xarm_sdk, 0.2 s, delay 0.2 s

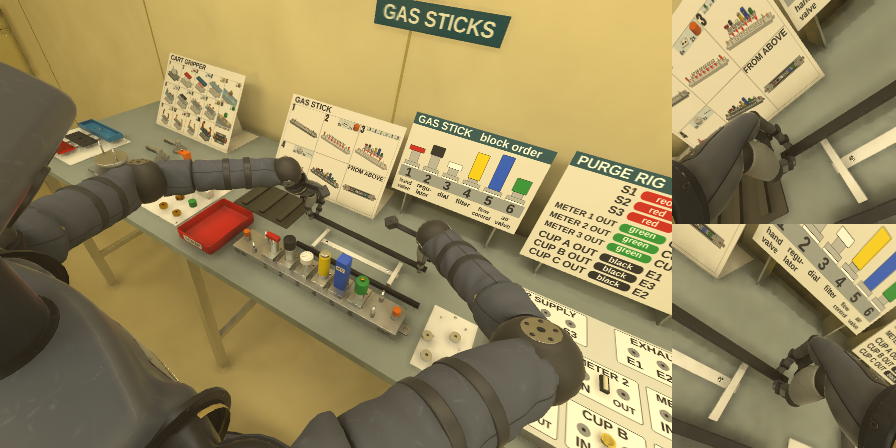R 696 -223 888, 0 0 -100, 100 -3 0, 1, tips 16 35 124, 20 58 126, 7 44 67, -9 40 59, -21 40 53. L 705 131 888, 0 1 -100, -100 2 0, 1, tips 17 -35 124, 22 -58 125, 6 -44 66, -10 -40 59, -21 -40 53. Base. Camera 67 -277 1520, 67 34 -66, 51 -85 8
right.set_servo_cartesian([696.0, -223.4, 887.6, 179.9, 0.2, 88.4])
right.set_gripper_position(8)
right.move_thumb(16.3, 35.1, 123.9)
right.move_index(20.2, 58.1, 125.8)
right.move_middle(6.5, 43.9, 66.7)
right.move_ring(-9.5, 40.4, 58.7)
right.move_little(-21.3, 40.3, 53.4)
left.set_servo_cartesian([705.4, 131.5, 887.9, -180.0, 0.3, -90.9])
left.set_gripper_position(10)
left.move_thumb(16.9, -34.6, 124.1)
left.move_index(22.0, -57.5, 125.5)
left.move_middle(6.2, -43.8, 66.3)
left.move_ring(-9.7, -40.2, 58.7)
left.move_little(-21.4, -40.4, 53.2)
base.move(0.0, 0.0, 0.0)

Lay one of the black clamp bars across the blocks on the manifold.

right.set_servo_cartesian([673.4, -212.5, 895.9, 180.0, 0.2, 88.9])
right.set_gripper_position(4)
right.move_thumb(17.0, 55.2, 116.2)
right.move_index(19.7, 37.9, 117.2)
right.move_middle(6.5, 43.9, 63.7)
right.move_ring(-10.5, 41.9, 56.7)
right.move_little(-21.3, 41.3, 51.4)
left.set_servo_cartesian([681.1, 136.6, 896.2, -179.9, 0.1, -91.2])
left.set_gripper_position(0)
left.move_thumb(19.1, -54.7, 116.0)
left.move_index(19.8, -38.1, 116.4)
left.move_middle(6.2, -44.8, 62.6)
left.move_ring(-9.7, -41.0, 57.0)
left.move_little(-21.4, -41.4, 51.2)
base.move(-0.1, 0.0, 0.0)
